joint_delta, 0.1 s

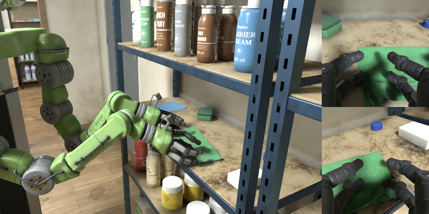R joints -25 11 37 81 153 73 -98, 699 64 30, 87 30 -40, 28 -95 -11, 36, tips 18 -26 146, 18 26 147, -18 23 146, -18 -27 147. L joints -6 -7 32 116 129 93 -95, 602 243 31, 87 30 -40, 37 -92 11, 36, tips 18 26 147, 18 -26 147, -18 -24 146, -18 26 147. Torso joints 474. Camera 818 -678 452, -28 90 -34, 95 30 0

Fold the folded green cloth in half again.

R501500498498500499501499t500500500i500500500m500510502r500500500 L501500500499500500500499t500500500i500501500m500493502r500500500
